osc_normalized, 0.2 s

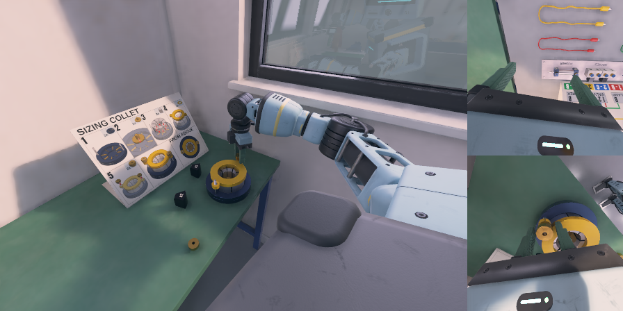R 538 -475 98, 0 1 -100, -90 44 0, 40. L 407 581 306, 0 0 -100, 0 100 0, 110. Base. Head -45 38. Camera 158 -61 542, 56 -56 -62, -71 -71 0

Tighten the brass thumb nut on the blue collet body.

[0.001, 0.002, 0.000, -0.004, -0.003, 0.640, 0.27, 0.000, 0.000, 0.000, 0.000, 0.000, 0.000, -1.00, 0.000, 0.000, 0.000, 0.000, 0.000]
